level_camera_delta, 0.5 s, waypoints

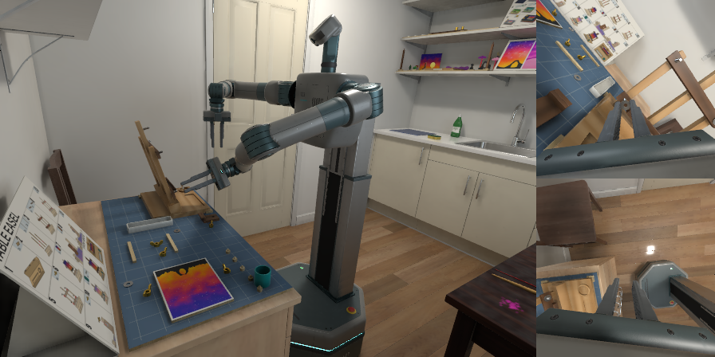R -238 307 1453, 0 100 0, 96 0 29, 30. L -303 405 1095, -82 28 -50, -47 -83 30, 21. Base. Camera 1324, 2 31 95, 100 -5 0

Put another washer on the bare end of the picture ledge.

R500500500 L486506494500500500479 B500500500
